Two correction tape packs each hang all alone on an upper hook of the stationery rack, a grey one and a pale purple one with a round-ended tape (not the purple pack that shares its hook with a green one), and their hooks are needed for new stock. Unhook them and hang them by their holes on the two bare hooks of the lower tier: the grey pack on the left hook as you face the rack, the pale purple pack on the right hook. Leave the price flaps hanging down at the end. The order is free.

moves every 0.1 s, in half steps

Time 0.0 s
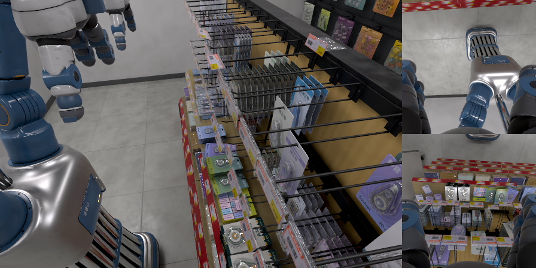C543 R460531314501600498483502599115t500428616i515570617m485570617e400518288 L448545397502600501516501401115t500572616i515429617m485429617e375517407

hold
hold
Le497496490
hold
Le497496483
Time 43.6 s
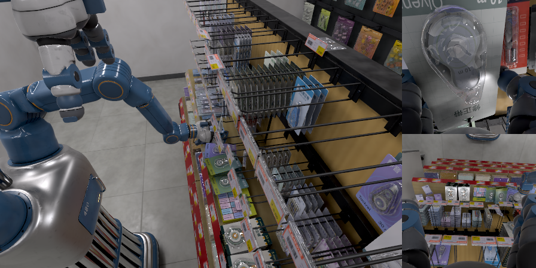C543 R460531314501600498483503599115t500428616i515570617m485570617e400518288 L517654421594523525476493597049t500538615i515464616m485467615e434575389

L509504501
L506502502
hold
hold
L498498499
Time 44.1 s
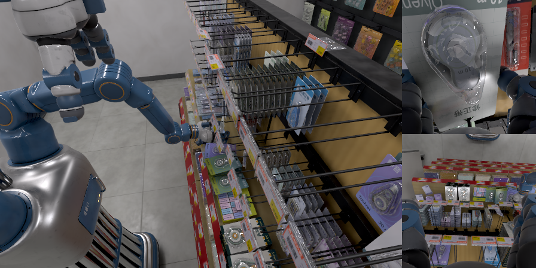C543 R460531314501600498483503599115t500428616i515570617m485570617e400518288 L518654421594523525476493597049t500538615i515464616m485467615e434576389

hold
L508504499
L518510498500500497500
L526510501499500494500
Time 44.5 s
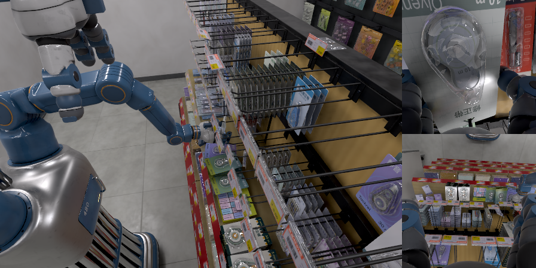C543 R460531314501600498483503599115t500428616i515570617m485570617e400518288 L521656421594521525476493597049t500538615i515464616m485467615e435578389

L532506503
L534500504500500497500
L534498504501500496500
L535500503501500496500
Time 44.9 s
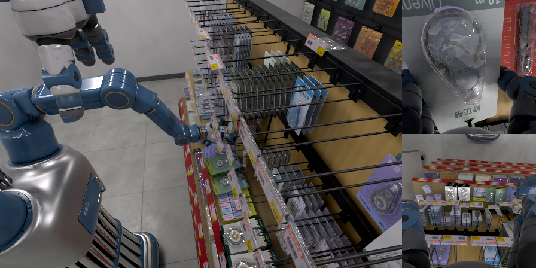C543 R460531314501600498483503599115t500428616i515570617m485570617e400518288 L528656422595518525476494597049t500538615i515464616m485467615e436584390

L530500502501500496500
L519500501
hold
hold
hold
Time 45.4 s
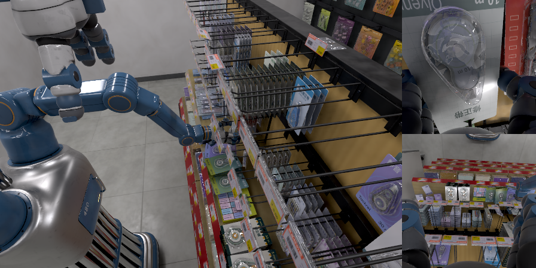C543 R460531314501600498483503599115t500428616i515570617m485570617e400518288 L531656423595517525475495597049t500538615i515464616m485467615e436587391

Lt500491497i500503500m500503500
Lt500501500i500501500m500499500
Li500499500
Lt500501500i500498500m500498500
Lt500501500i500497500m500498500
Li500497500m500497500
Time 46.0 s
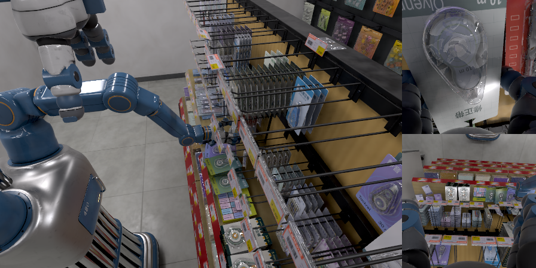C543 R460531314501600498483503599115t500428616i515570617m485570617e400518288 L531656423595517525476495597057t500542615i515462616m485465616e436587391

Lt500507500i500490500m500489501
Lt500514500i500483500m500480501
Lt500522499i501477499m500472500
Lt500518500i500480500m500477500
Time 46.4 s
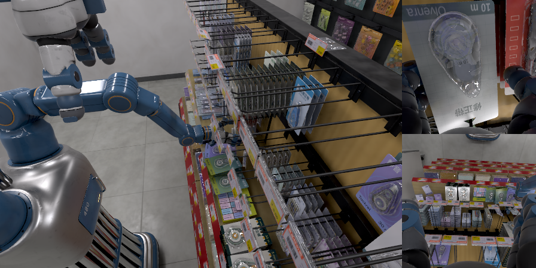C543 R460531314501600498483503599115t500428616i515570617m485570617e400518288 L531656423595517525476495597089t500556616i515445617m485445617e436587391

Lt500513500i500488500m500486500
Lt500507500i500493500
hold
hold
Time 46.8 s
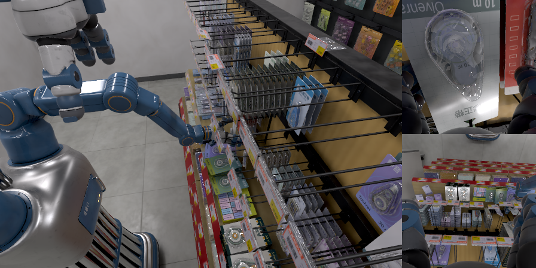C543 R460531314501600498483503599115t500428616i515570617m485570617e400518288 L531656423595517525475495597108t500566616i515436617m485435617e436587391

hold
hold
hold
hold
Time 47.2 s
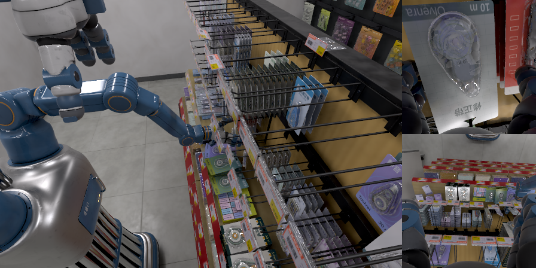C543 R460531314501600498483503599115t500428616i515570617m485570617e400518288 L531656423595517525475495597109t500566616i515435617m485435617e436587391

L488498496
L469494492
L457492489
L452492488
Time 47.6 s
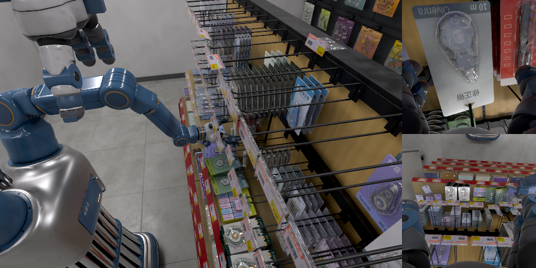C543 R460531314501600498483503599115t500428616i515570617m485570617e400518288 L526655421595517525476495597109t500566616i515435617m485435617e436583389

L448496487e495470497
L440500484e496474499
L431502480
L421504480
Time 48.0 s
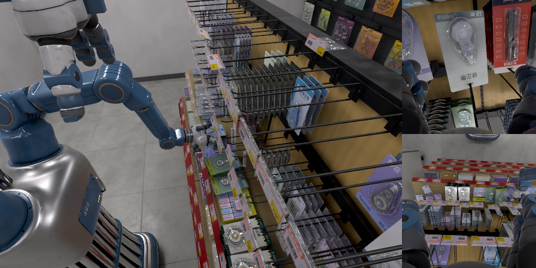C543 R460531314501600498483503599115t500428616i515570617m485570617e400519288 L513655418595517525476495597109t500566616i515435617m485435617e435576388

L418504481
L419504476
L438504480
L471502492
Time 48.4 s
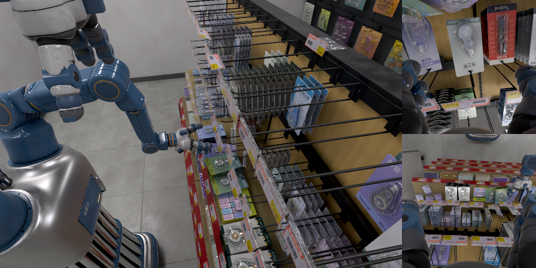C543 R460531314501600498483503599115t500428616i515570617m485570617e400518288 L496656413595517525476495597109t500566616i515435617m485435617e434573385

L494502498
L500500500
hold
hold
